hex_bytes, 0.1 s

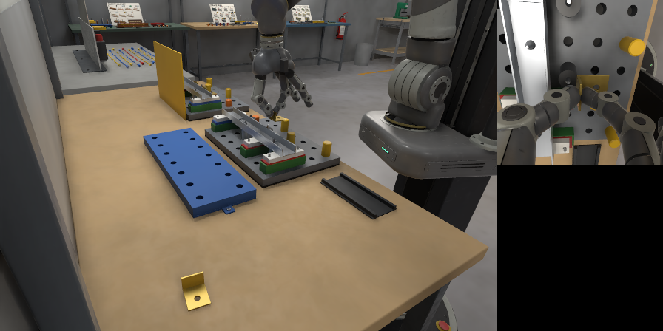R 78 293 873, 8 100 5, 86 -9 50, 0, tips 0 -11 175, 30 111 169, 0 9 178, -30 110 168. Base. Camera 1282, 1 48 87, 100 -3 0

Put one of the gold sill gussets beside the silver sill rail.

800781804800800800FFF8008008008008008008008008008007E1816800800800
